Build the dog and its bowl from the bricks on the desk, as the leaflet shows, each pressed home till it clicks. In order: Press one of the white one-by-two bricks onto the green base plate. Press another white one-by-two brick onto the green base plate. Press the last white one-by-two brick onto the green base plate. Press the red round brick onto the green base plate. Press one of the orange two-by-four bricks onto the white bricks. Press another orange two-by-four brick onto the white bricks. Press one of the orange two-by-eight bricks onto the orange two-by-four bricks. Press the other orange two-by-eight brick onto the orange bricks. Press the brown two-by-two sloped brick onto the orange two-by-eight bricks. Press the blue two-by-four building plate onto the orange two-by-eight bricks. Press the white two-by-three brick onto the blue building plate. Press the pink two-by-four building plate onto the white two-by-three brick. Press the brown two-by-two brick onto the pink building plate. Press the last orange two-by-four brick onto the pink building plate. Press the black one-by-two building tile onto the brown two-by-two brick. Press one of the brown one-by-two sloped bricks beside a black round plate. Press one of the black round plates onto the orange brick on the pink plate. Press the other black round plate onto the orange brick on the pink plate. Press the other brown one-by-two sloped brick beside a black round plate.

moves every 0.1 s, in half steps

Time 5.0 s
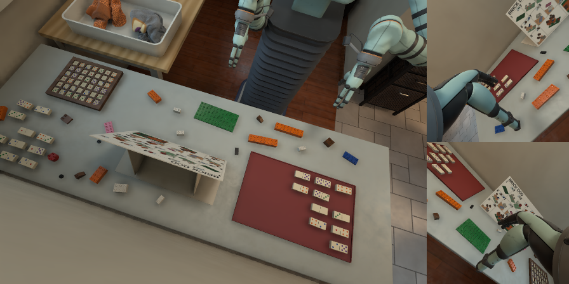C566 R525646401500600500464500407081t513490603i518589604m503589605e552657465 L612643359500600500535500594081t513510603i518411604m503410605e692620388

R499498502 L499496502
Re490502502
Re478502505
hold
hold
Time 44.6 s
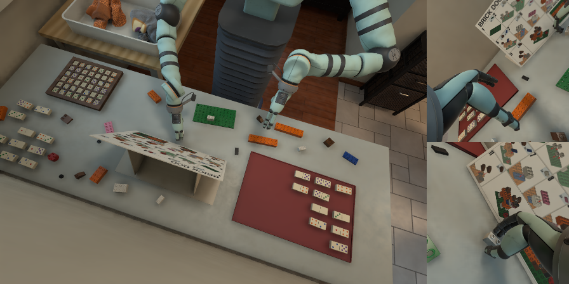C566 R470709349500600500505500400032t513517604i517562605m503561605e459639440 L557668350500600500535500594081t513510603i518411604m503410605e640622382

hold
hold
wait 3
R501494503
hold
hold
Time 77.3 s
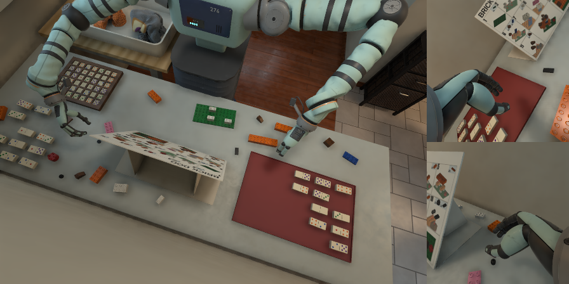C566 R385682340563577490484500401029t513519604i518560605m504560605e371646439 L568674321500600500558500581026t512480604i517441605m504442606e620592389

Re482520501 L501498503e485504509
Re483520499 Le482504510
Re483518499 Le482508511
Re483518499 Le483512514
Re486520498 Le484518517
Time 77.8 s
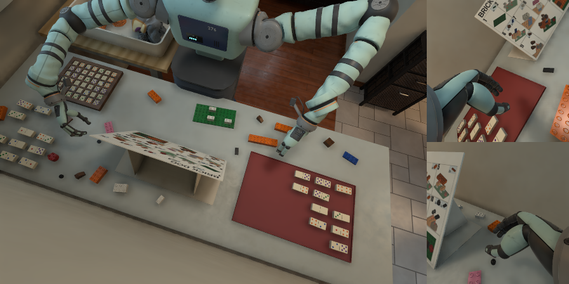C566 R385682340563577490484500401029t513519604i518560605m504560605e366650440 L568674321500600499558500581026t512480604i517441605m504442606e615593393

Re486520498 Le485524518
Re486518496 Le487530518
Re488518497 Le487534518
R501498503e488518497 Le487536518
Re489516495 Le487540518
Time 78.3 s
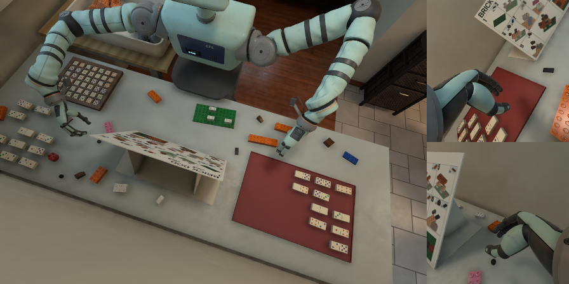C566 R385682340563577490484500401029t513519604i518560605m504560605e362654440 L568674321500600499558500581026t512480604i517441605m504442606e611600400

Re492514494 L501500503e489540515
R500498500e494514495 Le491534509
Re495512496 Le493528506
R501500503e497512497 L502500501e495524502
Re497510497 Le494522499
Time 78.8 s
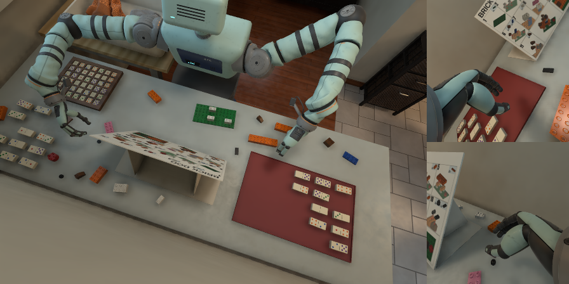C566 R385682339563577490485500401029t513519604i518560605m504560605e361656440 L568674321500600499558500581026t512480604i517441605m504442606e608609404

R501500503
R501500503e498510495 Le497514497
L501500503
hold
hold
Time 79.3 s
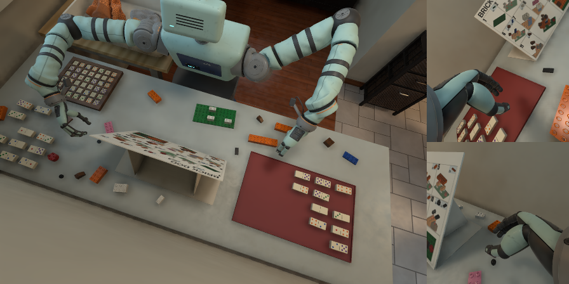C566 R385682339563577490485500401029t513519604i518560605m504560605e360657440 L568674321500600499558500581026t512480604i517441605m504442606e607612406

hold
hold
hold
hold
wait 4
Re500486496
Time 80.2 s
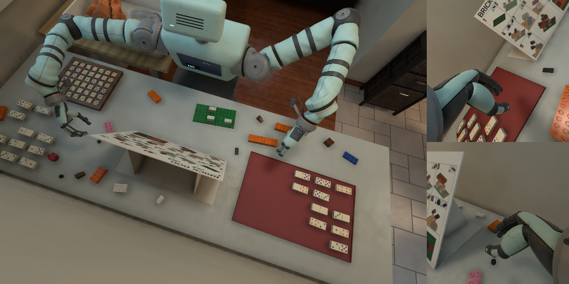C566 R385683339563577490485500401029t513519604i518560605m504560605e360657440 L568675321500600500558500581026t512480604i517441605m504442606e607612405

Re503462499
Re504452495
Re505458498
Re504470495
Re503478493
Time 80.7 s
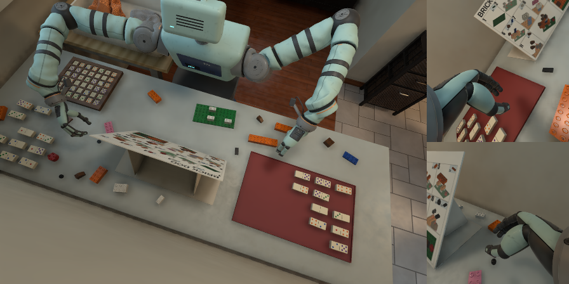C566 R385683340563577490485500401029t513519604i518560605m504560605e362646440 L568675321500600500558500581026t512480604i517441605m504442606e607612406

Re502482495
hold
hold
hold
hold
B499503497
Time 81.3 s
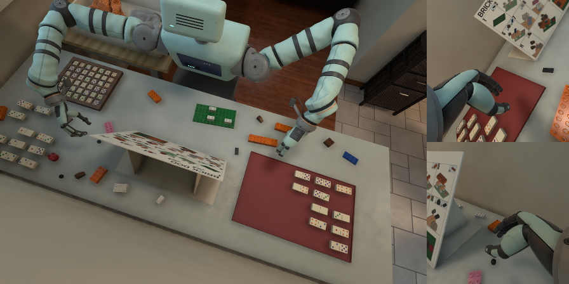C566 R385683339563577490485500401029t513519604i518560605m504560605e362643440 L568675321500600500558500581026t512480604i517441605m504442606e607612405

B497511490
B493521481
B490532471
B487541462
B485549455
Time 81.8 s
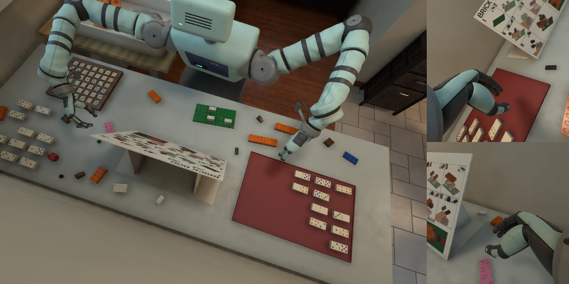C566 R389683350562577485476500403029t513519604i518560605m504560605e376642452 L570675316500600500565500576026t512480604i517441605m504442606e617612396

B484555450
B483560446
B482562444
B482563443
B482561445
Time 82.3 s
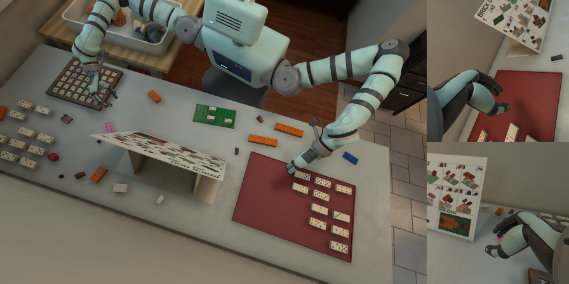C566 R405683373558577472457500410029t513519604i518560605m504560605e413643475 L575675302500600500579500561026t512480604i517441605m504442606e637612371

B483557448
B485551453
B487545459
B489536467
B491526476
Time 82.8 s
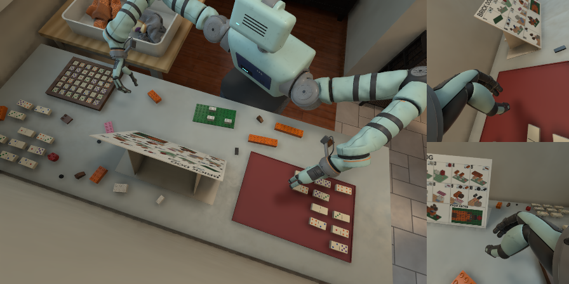C566 R421683388552577463442500419029t513519604i518560605m504560605e446643489 L577675290500600500589500546026t512480604i517441605m504442606e649612348

B495516486
L498494505
hold
hold
hold
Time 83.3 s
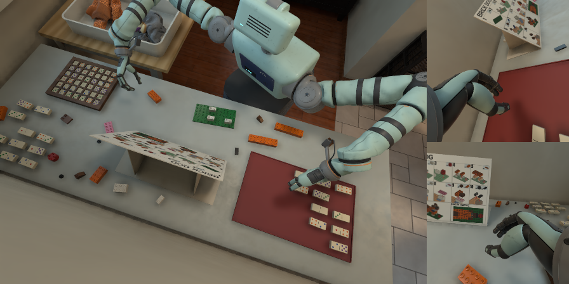C566 R423683391552577462440500420029t513519604i518560605m504560605e451643490 L576675288500600500590500544026t512480604i517441605m504442606e651612344

hold
hold
hold
hold
hold
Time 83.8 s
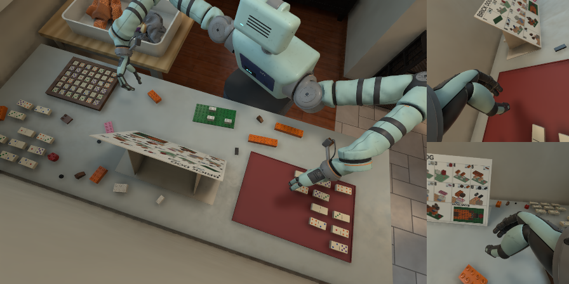C566 R423683391551577462440500420029t513519604i518560605m504560605e451643490 L577675288500600500590500544026t512480604i517441605m504442606e651612344

hold
L502498501
L494500495502498501500
L476502485505496504500e490508460
L452506471507492508500e484520433
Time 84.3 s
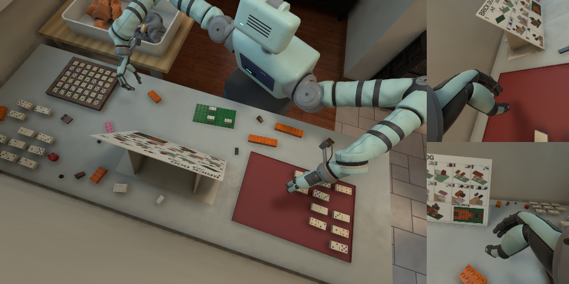C566 R423683391551577462440500420029t513519604i518560605m504560605e451643490 L573675286498600502589501546026t512480604i517441605m504442606e650612341

L428512460511486514500e475532411
L408518456517480521500e466548396
L391520455523476530500
L381522457529470537500
L382522459534466542500
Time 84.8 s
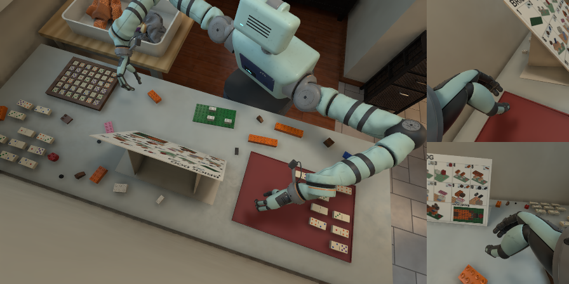C566 R423683391551577462440500420029t513519604i518560605m504560605e451643490 L543681274472593521575508566026t512480604i517441605m504442606e641627314

L392520462539464544500
L410520466540464542500e458612437
L431518468538466537500e465600456
L453516474532470530500e472582474
L469514481523480522500
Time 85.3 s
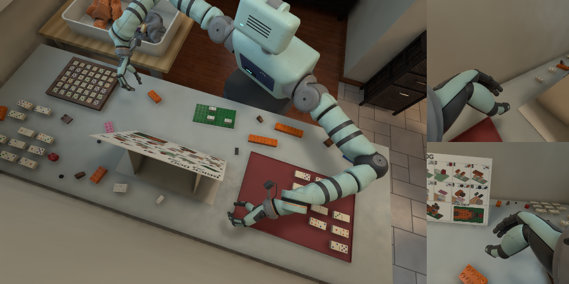C566 R423682391551577462440500420029t513519604i518560605m504560605e451643490 L522686266436568537551501586026t512480604i517441605m504442606e631654299

L487500490509490513500e490532493
L500502500502496505500
hold
hold
hold
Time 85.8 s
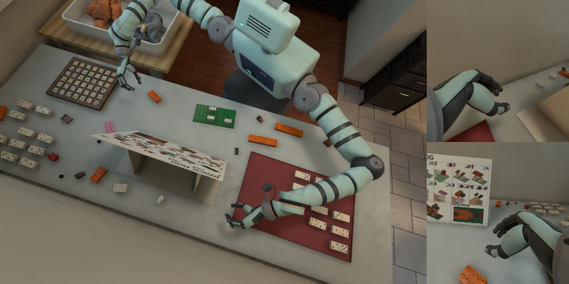C566 R423683391551577462440500420029t513519604i518560605m504560605e451642490 L521687265433564536548501588026t512480604i517441605m504442606e630657299

hold
hold
hold
L504496500
hold
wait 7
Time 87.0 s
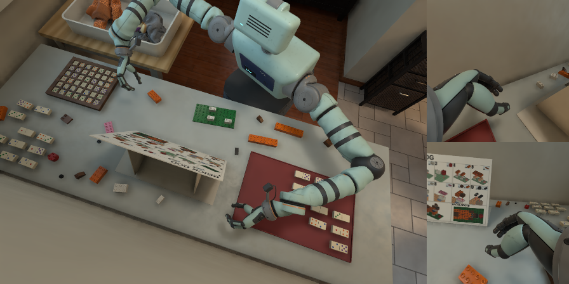C566 R423683391551577462440500420029t513519604i518560605m504560605e451642490 L521686265433564536548501588026t512480604i517441605m504442606e630656299

L495500502t501504500i500496500m500495500
L487502500502502501500t501510500i500490500m500490500
L474506499
L464508497501504503500
L456510495503504503500t500503500
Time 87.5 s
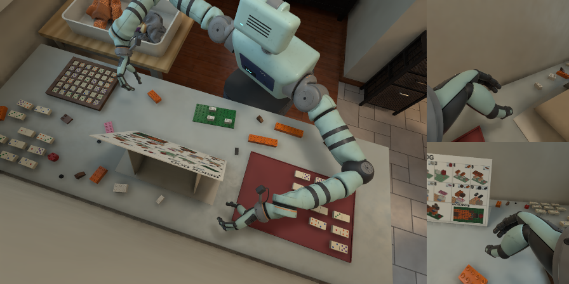C566 R423683391551577462440500420029t513519604i518560605m504560605e451642490 L514689265433563539550500586045t513489604i517432605m504432606e625662297

L454510494501504503500
L452512495501504503500
L452512495500504504500
L452512495500504504500
L452512495503504503500
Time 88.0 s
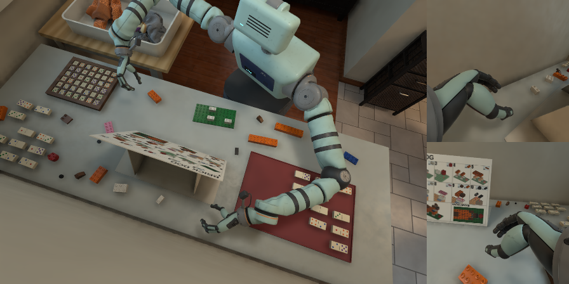C566 R423683391551577462440500420029t513519604i518560605m504560605e451642490 L500693263433560544554500584046t513490604i517432605m504432606e612672293

L453512496503504503500
L453510501501504503500
L453508507499504502500
L453508512499504502500
L453508516500504500500
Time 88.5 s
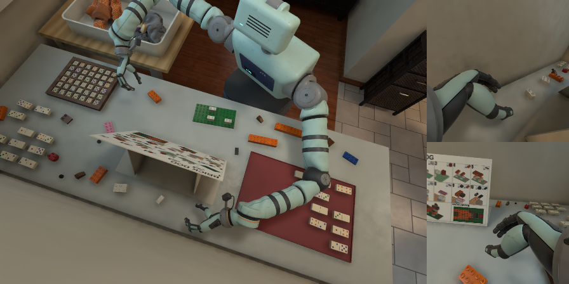C566 R423683391551577462440500420029t513519604i518560605m504560605e451642490 L486696264435559548559499581046t513490604i517432605m504432606e598678293

L454506519500504500500
L454506519499504502500
L455506517499504502500
L455506517500504500500
L454506519
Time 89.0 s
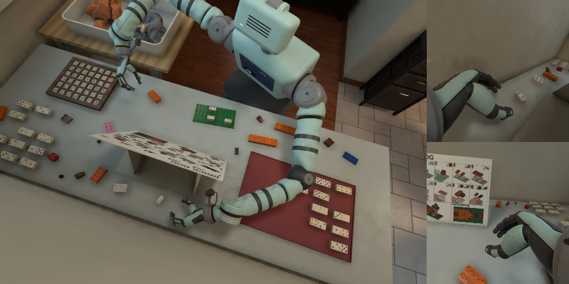C566 R423683391551577462440500420029t513519604i518560605m504560605e451642490 L473699269437559551562499578046t513490604i517432605m504432606e585680295

L454510519498502499500
L456512519
L459510518
L461510517500500500500
L472506514
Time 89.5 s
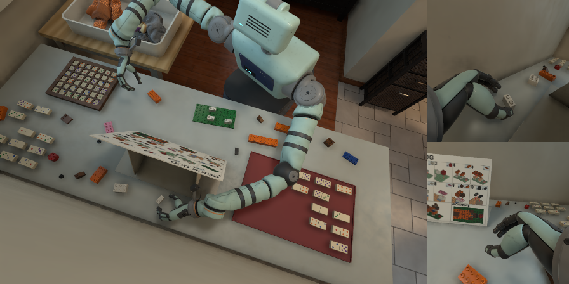C566 R423683391551577462440500420029t513519604i518560605m504560605e451642490 L461703274438559551563499577046t513490604i517432605m504432606e572682298

L485502509499500502500
L496498505
L502498501500500500500
hold
hold
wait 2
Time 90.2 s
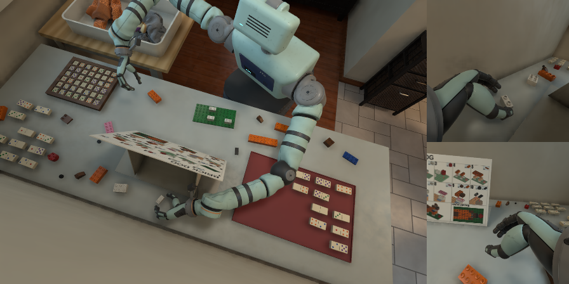C566 R423683391551577462440500420029t513519604i518560605m504560605e451642490 L459704275438559551563500577046t513490604i517432605m504432606e570682299

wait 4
L501496503
L500498504
L498502504
L496504505
L496502505499498502500
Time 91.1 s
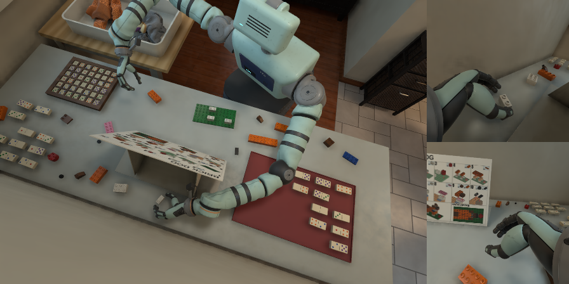C566 R423683391551577462440500420029t513519604i518560605m504560605e451642490 L458705275438559551563500577046t513490604i517432605m504432606e569683300

L496502505
L496504505
L496504505
L498504505
L499506506
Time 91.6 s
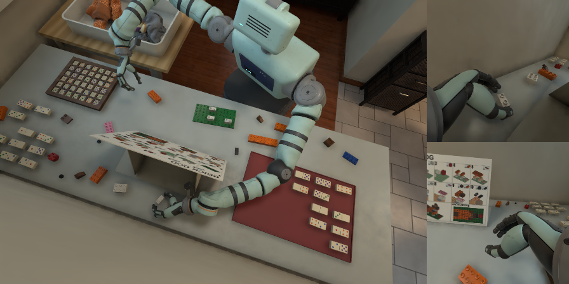C566 R423683391551577462440500420029t513519604i518560605m504560605e451642490 L456707276437559551563500578046t513490604i517432605m504432606e567684301

L500506504
L501504503
L501502503
hold
L504498502
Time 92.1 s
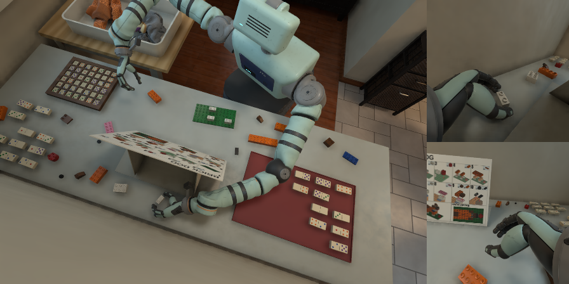C566 R423683391551577462440500420029t513519604i518560605m504560605e451642490 L456709277437559551563500578046t513490604i517432605m504432606e566685302

L504498502
hold
Lt500498500i500501500m500502500
Lt500494500i500505500m500505500
Lm500506500
Lt500495500i500505500m500506500
Lt500496500i500505500m499506500
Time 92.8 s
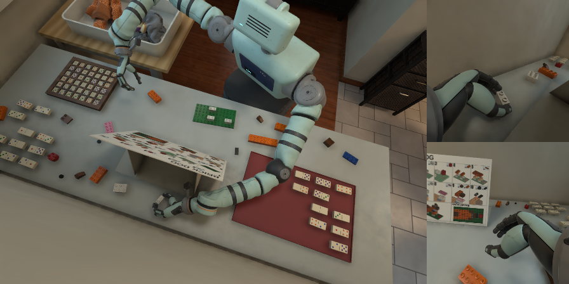C566 R423683391551577462440500420029t513519604i518560605m504560605e451642490 L456709277437559551563500578034t513484605i517437605m504438606e566685302

Lt500496500i500505500m499506500
Lt500496500i500505500m500506500
Lt500501500i500505500m500506499
Lt500498500i500501500m500502499
Lt500492498i500503499m500502498
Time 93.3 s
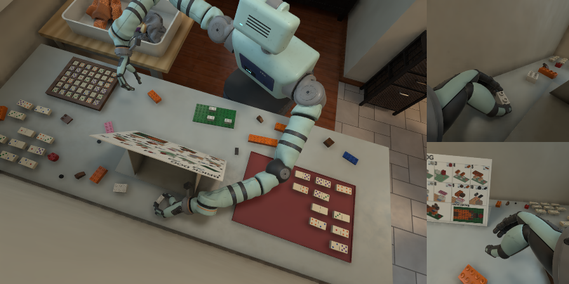C566 R423683391551577462440500420029t513519604i518560605m504560605e451642490 L456709277437559551563500578029t513484605i517442605m504443605e566685302

Lt501485497i500505499m500503499
Lt501485497i500506499m500504499
Lt500490498i500505499m500503499
Lm500504499
hold
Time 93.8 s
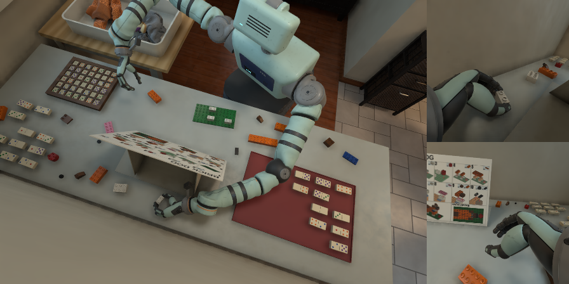C566 R423683391551577462440500420029t513519604i518560605m504560605e451642490 L456709277437559551563500578027t513482604i518442605m504442605e566685302

Lt500491498
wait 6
L504496502
L506488501
L510480498
L521470492
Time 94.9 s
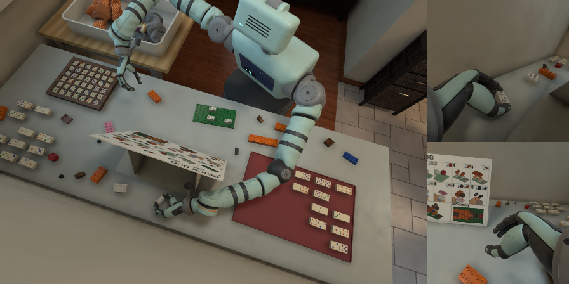C566 R423683391551577462440500420029t513519604i518560605m504560605e451642490 L457707276437559551563500578027t513482604i518442605m504442606e567684301

L532462488
L545466483
L555476481
L560480479500500500500
L562480480500498500500t501489498i500506498
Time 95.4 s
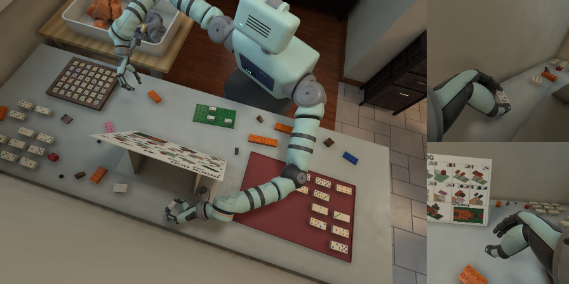C566 R423683391551577462440500420029t513519604i518560605m504560605e451642490 L470700270437559550562501578027t513482604i518442605m504442606e579682296

L562482480t501487497i500507498m500505498e550490488
L559484481i500508498
L561484482500498500500
L562484484t501487497m500505499
L562484484502498501500
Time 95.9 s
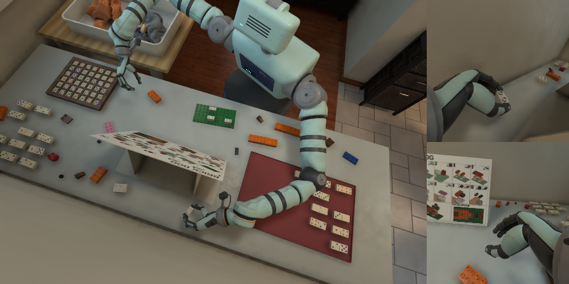C566 R423683391551577462440500420029t513519604i518560605m504560605e451642490 L486696265435559548560501580027t513481604i518442605m503442605e595679293

L562486484502498501500
L561486486500498500500
L562486489
L563486498
L563488507
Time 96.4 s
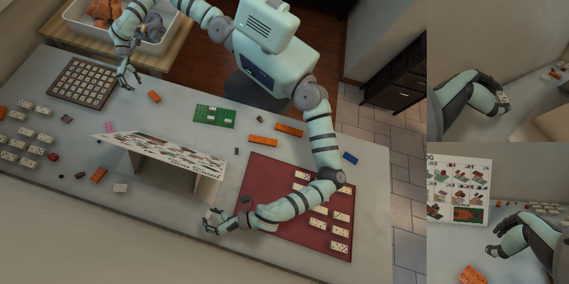C566 R423683391551577462440500420029t513519604i518560605m504560605e451642490 L503693262435559547559501581027t513481604i518442605m503442606e610676294

L564488509500502500500
L563488511500504500500
L563488511
L563488511
L563488511
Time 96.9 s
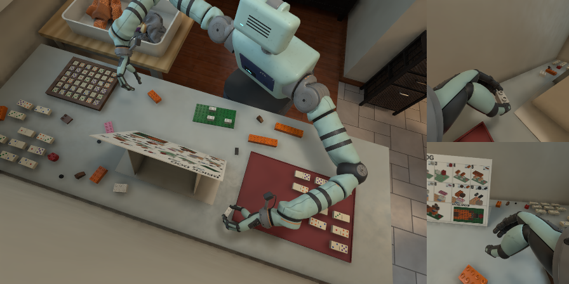C566 R423683391551577462440500420029t513519604i518560605m504560605e451642490 L521690265435559548560501580027t513481604i518442605m503442606e626670298

L563488511502504501500
L561490510
L556492508
L541492506500502500500
L526494505
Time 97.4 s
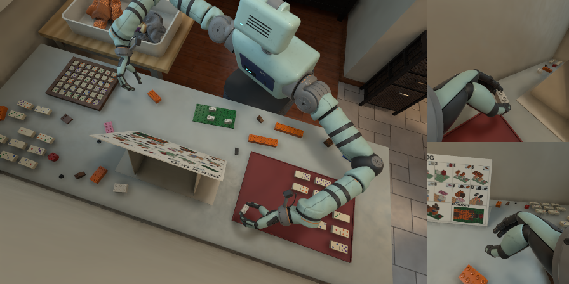C566 R424683391551577462440500420029t513519604i518560605m504560605e451642490 L533689267436559549561501579027t513481604i518442605m503442606e638666303

L514496504t501489498i499506499e504494502
Lt501491499i499505499m500504499
hold
hold
B499498504
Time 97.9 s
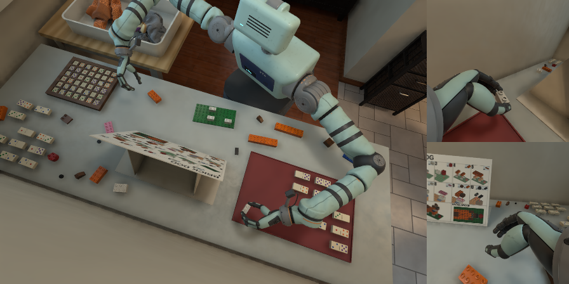C566 R424683391551577462440500420029t513519604i518560605m504560605e451642490 L535689267436559550562501579027t514482605i517442605m503442606e639664304

B498491515
B495480529
B493471544
B492463556
B491458563
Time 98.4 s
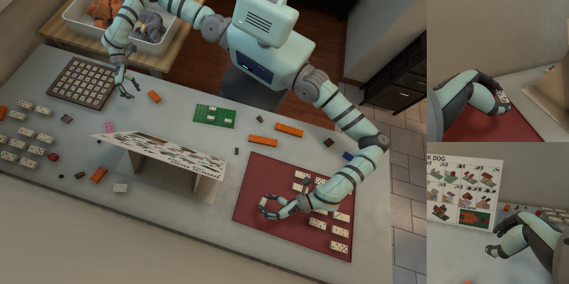C566 R424683381556577469451500413029t513519604i518560605m504560605e438642483 L551688273430559541551501586027t514482605i517442605m503442606e649664323

B491456568
B491456568
B491458564
B492462557
B493469547
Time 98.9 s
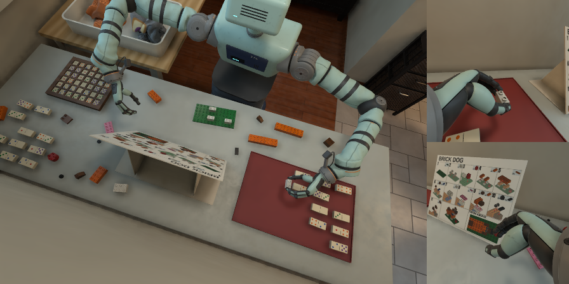C566 R427683363562577484476500403029t513519604i518560605m504560605e416643466 L578688291422559521527501596027t514482605i517442605m503442606e660665362

B495479533
B498489517
Lt499491498
hold
hold
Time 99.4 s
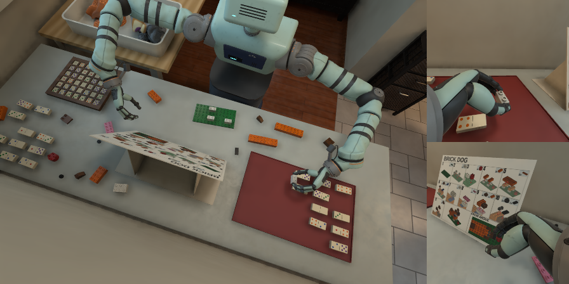C566 R429683359563577487480500402029t513519604i518560605m504560605e411643460 L583689294421559518522501598027t513482605i517442605m503442606e661665373

hold
hold
hold
hold
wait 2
R501498503 L501498503
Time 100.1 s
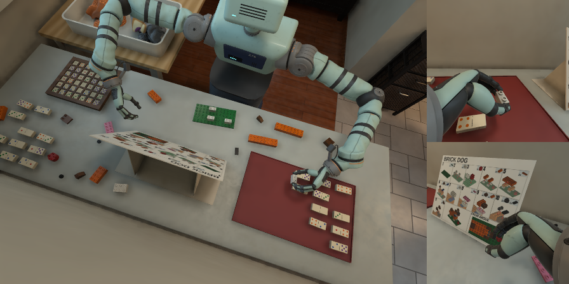C566 R429683359563577487480500402029t513519604i518560605m504560605e411642461 L582689294421559518522501597027t513482605i517442605m503442606e661664373

R501500503
Re496506494 L501498503e495502496
L501498503
R498498504e496500494 Le493500497
Re497500492 Le492500498
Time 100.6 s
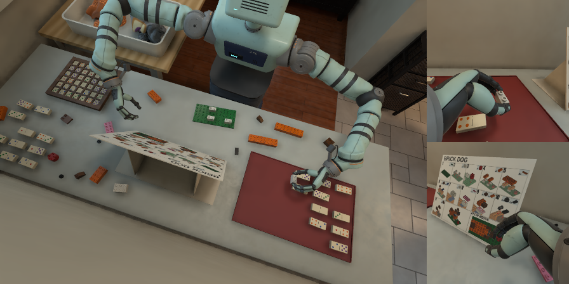C566 R429683359563577487480500402029t513519604i518560605m504560605e411642460 L582688294421558518522501597027t513482605i517442605m503442606e661664373

Re499496493 L501498503e489498499
Re499500493 Le487500499
R501500503e501496494 Le487496500
Re502494492 L501502503t501489497i500507498e484496501
Re504492491 Lt501487497m501505498e483494503
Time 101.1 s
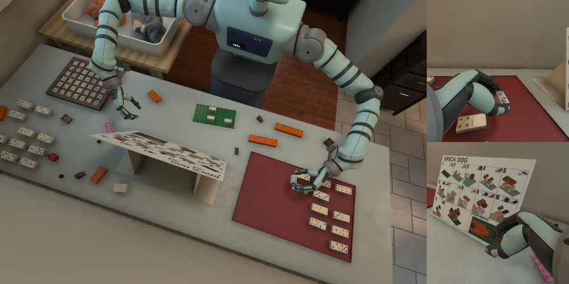C566 R429683359563577487480500402029t513519604i518560605m504560605e411639460 L583689294421558518523501597027t513482604i517442605m503442606e658663374

Re506492492 Li500508498e481492502
Re506492492 Le479490503
Re509490491 Le479488503
Re509490491 L501498503e476488504
Re510490492 Le476488504
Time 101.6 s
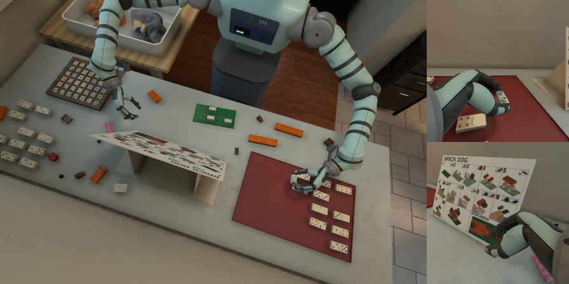C566 R429683359563577487480500402029t513519604i518560605m504560605e413636459 L583689294421558518523501597027t513481604i517442605m504442605e653659376

Re512490492 Le474486504
R501496503e513490491 L501498503e474484504
Re513488491 Le472482503
Re516490490 L499496502e472482503
Re513492491 Le475484502
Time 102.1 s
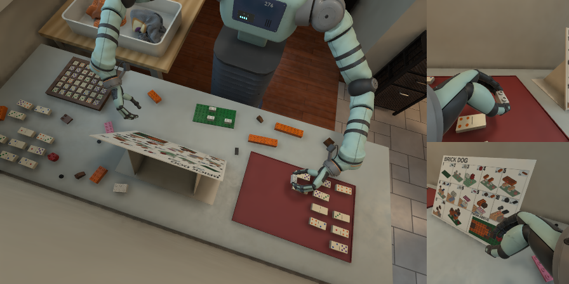C566 R429683359563576487480500402029t513519604i518560605m504560605e417632458 L582689295421558518523501597027t513481604i517442605m504442605e647655378

Re510494492 Le480486500
R502496501e510494493 L502496501t502489498i500506499m500504499e483488499
L502494501t502490498i500505499
R499494502e504496495 Lt501491498e490494498
L499494502
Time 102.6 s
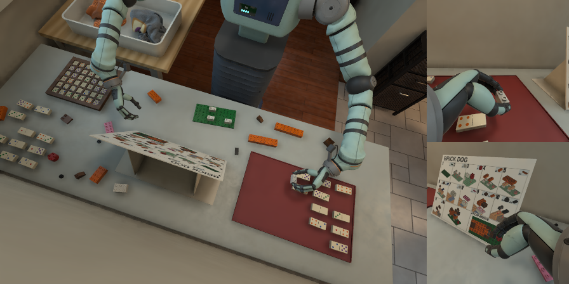C566 R429683359563577487480500402029t513519604i518560605m504560605e419631457 L583689295421558518522500597027t514482604i518442605m504442606e643652378

L499492502
hold
hold
hold
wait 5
R506494505498498504500 L494496508500504500500
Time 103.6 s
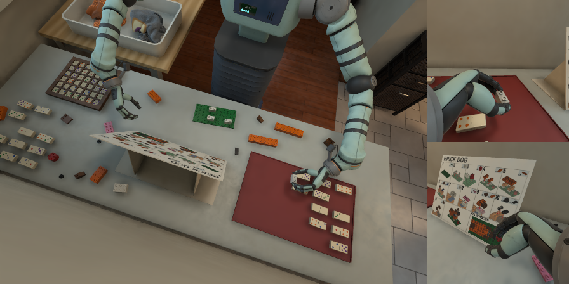C566 R429683359563577487480500402029t513519604i518560605m504560605e419630457 L582689294421559518522501597027t514482604i518442605m504442606e643652378

R511494509498494508500 L484498515500510500500
R518492515499490513500 L470500528498516499500
R524490520498486519500 L457502537497524501500
R529488522498484523500 L447502544499528502500
R531486523500482524500 L443502547500530500500
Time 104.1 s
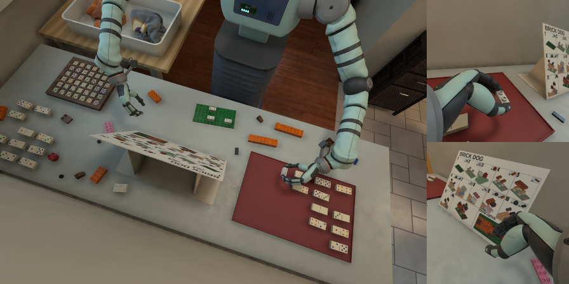C566 R434682363552585492490496401029t513519604i518560605m504560605e417626460 L573690303425559531539502592027t514482604i518442605m504442606e640654378

R533488524500482524500 L443504549500530500500
R533488524498480523500 L441504548499532502500
R533488524498480523500 L441504548497532501500
R535488525497482525500 L440504550498530499500
R534488527497482525500 L441502548500530500500
